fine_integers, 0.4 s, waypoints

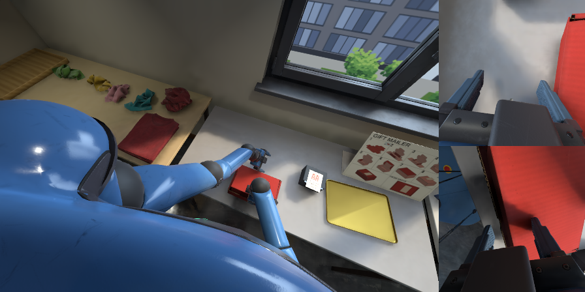R 390 -24 870, 14 0 -99, 99 2 14, 66. L 615 -27 845, 35 -50 -80, -92 -2 -39, 94. Base. Camera 92 29 1746, 48 23 -85, 43 -90 0
39002,-2419,87032,21333,21668,1526,6623,61472,-2658,84535,19538,-21435,9709,9400,0,0,0

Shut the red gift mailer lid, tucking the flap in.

38885,-2453,86142,21818,22146,606,7020,61507,-2631,84518,19613,-21416,9692,9400,78,-28,-2
